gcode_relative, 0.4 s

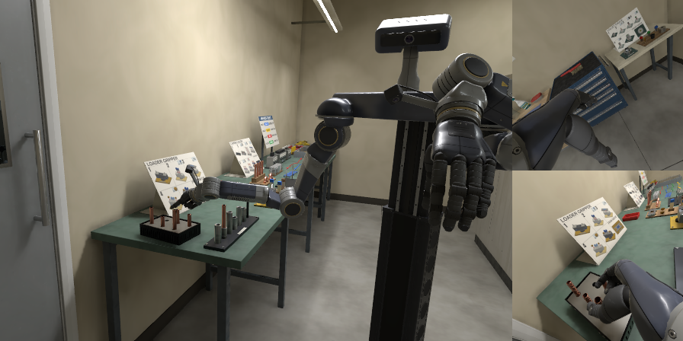R 386 -726 150, 53 -62 -58, -76 -64 0, 17, tips 15 25 124, 15 69 126, 6 43 74, -10 40 66, -21 39 59. L 516 268 416, 13 -4 -99, -89 -45 -9, 96, tips 15 12 123, 21 -106 124, 4 -106 125, -13 -107 122, -28 -104 102. Base. Camera 1027 431 561, -67 -72 -20, -73 68 3

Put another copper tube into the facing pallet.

T1 G91 G1 X-0.8 Y0.3 Z-17.0 A0.0 B0.0 C0.0 S11.7
T1 M100 (thumb) -0.1 1.2 0.0
T1 M100 (index) 0.5 -2.0 0.1
T1 M100 (middle) 0.1 0.8 -0.1
T1 M100 (ring) 0.0 -1.0 0.2
T1 M100 (little) 0.0 -0.1 1.4
